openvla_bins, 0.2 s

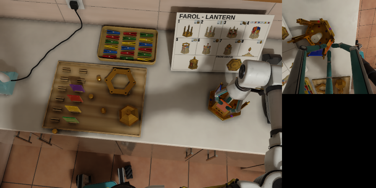R 361 41 1059, 2 37 93, -67 69 -27, 20, tips 0 -16 200, 14 8 199, -14 9 199. Base. Camera 2041, 0 -36 -93

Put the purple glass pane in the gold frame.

127 121 111 128 128 128 30 128 127 128 128 128 128 128 128 128 128 128 128
